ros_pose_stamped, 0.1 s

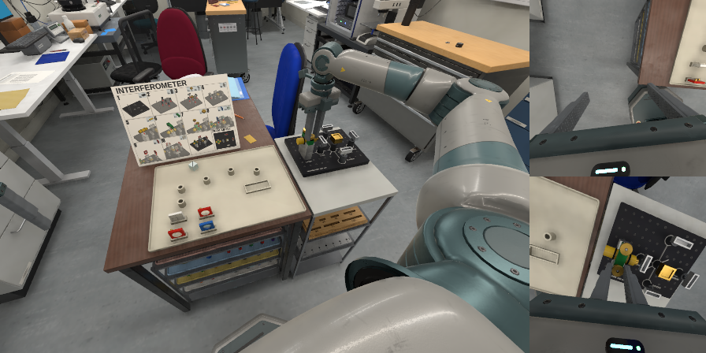R 574 -505 876, 0 0 -100, -4 -100 0, 25. L 561 330 937, 0 0 -100, -1 -100 0, 128. Camera 123 -40 1339, 58 -34 -74, -50 -86 0
right_pose: {position: {x: 0.5739, y: -0.5055, z: 0.8763}, orientation: {x: 1.000, y: -0.022, z: 0.000, w: 0.000}}
right_gripper: {position: 0.0251}
left_pose: {position: {x: 0.5614, y: 0.3300, z: 0.9372}, orientation: {x: -1.000, y: 0.003, z: 0.000, w: 0.000}}
left_gripper: {position: 0.1280}

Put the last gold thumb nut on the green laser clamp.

right_pose: {position: {x: 0.5737, y: -0.5059, z: 0.8761}, orientation: {x: 0.995, y: -0.104, z: -0.001, w: 0.000}}
right_gripper: {position: 0.0208}
left_pose: {position: {x: 0.5614, y: 0.3302, z: 0.9371}, orientation: {x: -1.000, y: 0.003, z: 0.000, w: 0.000}}
